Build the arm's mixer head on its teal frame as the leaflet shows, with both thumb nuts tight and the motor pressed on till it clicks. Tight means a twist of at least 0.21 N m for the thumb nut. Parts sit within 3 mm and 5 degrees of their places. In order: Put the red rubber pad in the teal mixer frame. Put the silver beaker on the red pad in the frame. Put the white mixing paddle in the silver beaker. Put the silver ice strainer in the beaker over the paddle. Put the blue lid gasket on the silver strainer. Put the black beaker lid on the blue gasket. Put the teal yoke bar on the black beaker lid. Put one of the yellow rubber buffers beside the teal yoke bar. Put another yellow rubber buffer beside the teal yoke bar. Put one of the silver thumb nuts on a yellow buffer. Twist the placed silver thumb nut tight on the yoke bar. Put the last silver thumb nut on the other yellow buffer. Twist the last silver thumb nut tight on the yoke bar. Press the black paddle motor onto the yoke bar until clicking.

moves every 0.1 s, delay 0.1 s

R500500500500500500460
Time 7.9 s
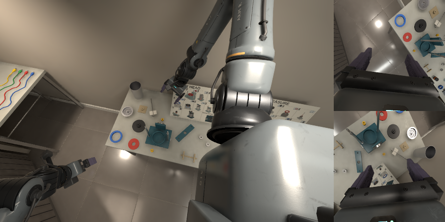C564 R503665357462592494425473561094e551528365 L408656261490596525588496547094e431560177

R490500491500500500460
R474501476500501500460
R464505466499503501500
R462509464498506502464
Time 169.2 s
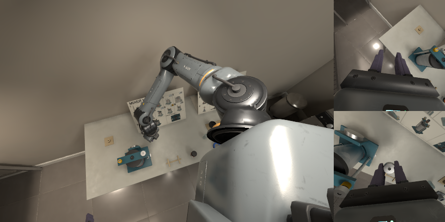C563 R473713305500600500554500584028e506600358 L411678205451581533556500583034e454588111

R462469480
R461470479
R461472477
R461476474
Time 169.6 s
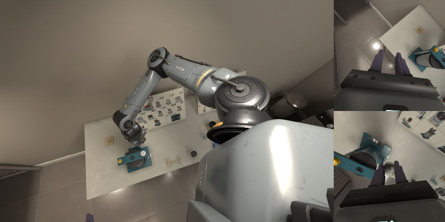C563 R456699295500600500554500584028e493596352 L411678205451581533556500583034e454589112

R462484469
R462492463
R464499460e468502459
R467503461e472502458
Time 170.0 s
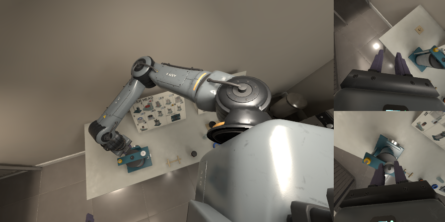C563 R439693281500600500554500584028e479595338 L411678205451581533556500583034e454589112

R474504468500500501500e480502465
R482503478
R491501489
hold
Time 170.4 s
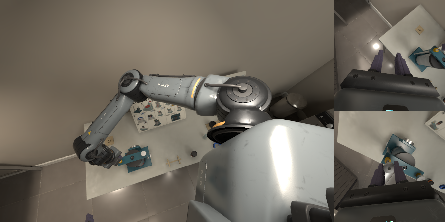C563 R429695268500600500554500584028e469596323 L411678205451581533556500583034e454589112

hold
hold
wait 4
R499507499
R499513499
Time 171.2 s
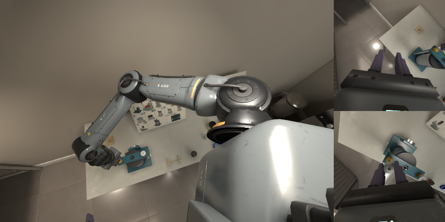C563 R429695268499600500554500584028e469596322 L411678205451581533556500583034e454589112

R500514499
R500512500500500500500
R500511500
R500509500
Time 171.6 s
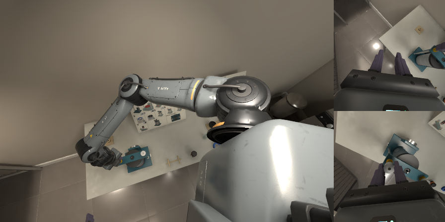C563 R428700268500600500554500584028e469599320 L411678205451581533556500583034e454589112

R500505500
hold
hold
R500501500500522500500
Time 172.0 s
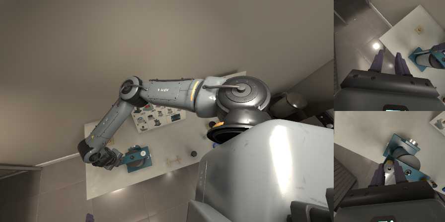C563 R429703268500600500554500584028e469600319 L411678205451581533556500583034e454589112

R500501500500545500500
R500502500500552500500
R499502500500552500500
R499502500500552500500
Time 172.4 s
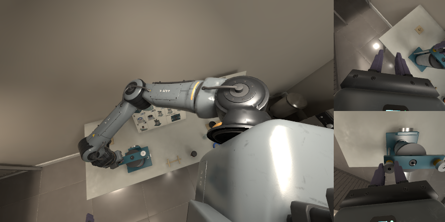C563 R429702268500600500593500536028e472605319 L411678205451581533556500583034e454589112

R499502500500553500500
R499502500500553500500e506511499
R499502500500552500500e501503499
R499502500500552500500
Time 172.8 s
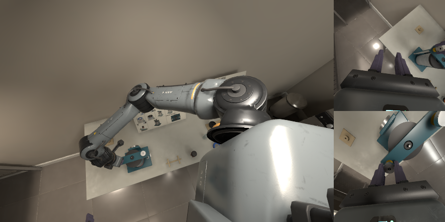C563 R429702268500600500591500459028e475610319 L411678205451581533556500583034e454589111

R499502500500553501500e500501499
R499502500500553501500e499499500
R499502500500553500500e500500500
R499502500500553501500
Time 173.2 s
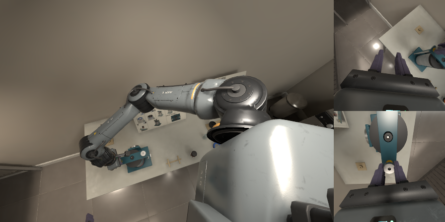C563 R429702267500600500534500406028e475610319 L411678205451581533556500583034e454589111

R499502500500549501500
R499502500500531500500
hold
hold
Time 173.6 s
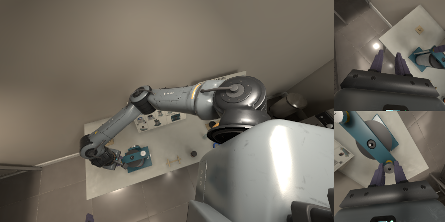C563 R429702267500600500478500402028e476613318 L411678205451581533556500583034e454588111

hold
R499502501500501500510
hold
hold
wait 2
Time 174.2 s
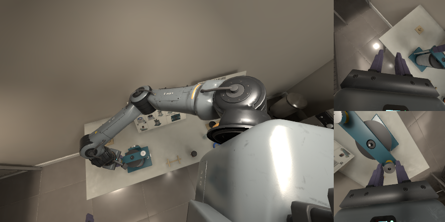C563 R429703268500600500478500403038e477613318 L411678205451581533556500583034e454588111

hold
R500499499500488500500e495491502
R500499500500467500500e489482503
R499499501500453500500
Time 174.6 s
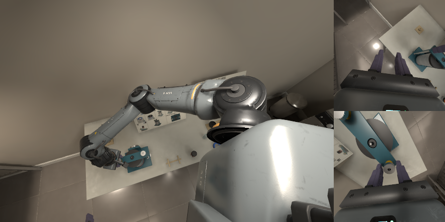C563 R429703267500600500492500400038e476612318 L411678205451581533556500583034e454588111

R500500500500450500500
R500500499500449500500e492486499
R500500500500449500500
R499499501500449500500 L500500500
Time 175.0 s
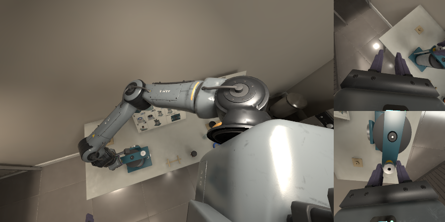C563 R428703267500600500564500423038e472605319 L411678205451581533556500583034e454588111

R500500500500449500500
R500499499500449500500
R500499500500449500500
R500500500500449500500
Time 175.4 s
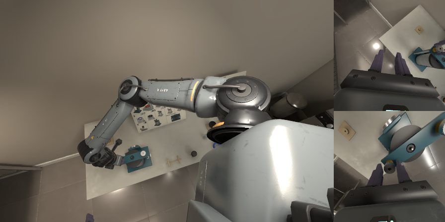C563 R428703268500600500600500491038e469600319 L411678205451581533556500583034e454588111

R501500500500449499500
R500499499500449499500
R499499500500450500500
R500500500500449500500e493483495
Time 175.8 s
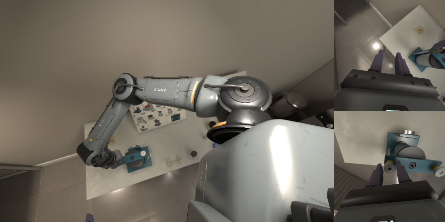C563 R428702268500600500577500564038e466594317 L411678205451581533556500583034e454588111

R500500500500449500500
R500499500500449500500
R500500500500449500500
R500500500500450500500e498494498
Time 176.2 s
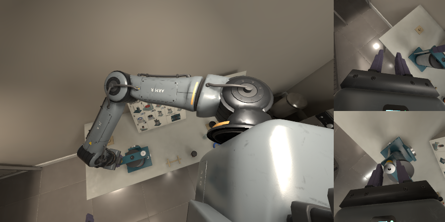C563 R429702268500600501509499600038e463587314 L411678205451581533556500583034e454588111

R500500500500450500500
R500500500500449500500e499497499
R499499500500449499500e501502501
R501500500500449499500e501502501
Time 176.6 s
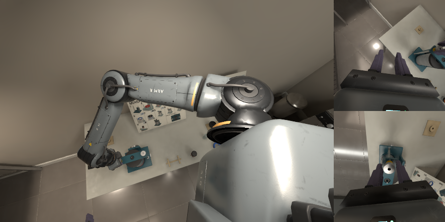C563 R428702268500600500436499577038e462584313 L411678205451581533556500583034e454588111

R500500500500449500500e500499500
R500500500500461500500e500500500
R500500500500482500500
R500500500500496500500
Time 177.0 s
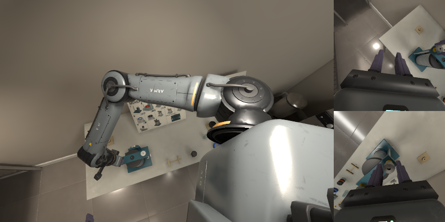C563 R429702267500600500403500523038e462585313 L411678205451581533556500583034e454588111

hold
R500500500500500500462
hold
hold
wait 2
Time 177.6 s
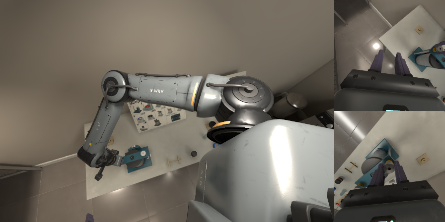C563 R429702267500600500402500522029e462585313 L411678205451581533556500583034e454588111

hold
R499500500500512500500
R499500500500533500500
R499500500500546500500
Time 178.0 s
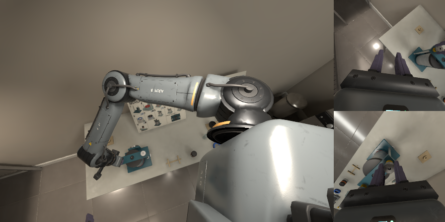C563 R429702267500600500407500536029e462585313 L411678205451581533556500583034e454588111

R499500500500550500500
R499500500500551501500
R499500500500551501500
R499500500500551500500
